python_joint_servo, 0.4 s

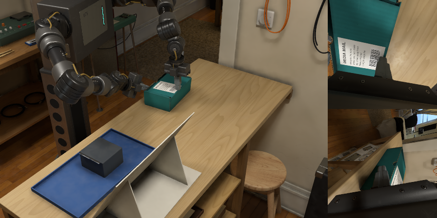R joints 79 44 -121 130 4 -24 -22, 425 -56 909, 32 80 -50, 19 47 86, 0. L joints 103 -13 -117 62 -67 22 72, 584 -40 941, 5 -1 -100, 99 -9 5, 0. Torso joints 731. Base. Camera 1174 -1489 1879, -34 75 -56, 91 41 -1
right.servo_j([1.378, 0.771, -2.109, 2.264, 0.077, -0.423, -0.383])
right.gripper.move(0.000)
left.servo_j([1.794, -0.222, -2.048, 1.078, -1.175, 0.385, 1.253])
left.gripper.move(0.000)
torso.move(0.731)
base.move(0.000, 0.000, 0.000)

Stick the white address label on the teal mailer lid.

right.servo_j([1.395, 0.737, -2.122, 2.236, 0.086, -0.420, -0.359])
left.servo_j([1.796, -0.223, -2.048, 1.074, -1.177, 0.389, 1.250])
torso.move(0.728)
base.move(0.000, 0.000, 0.001)
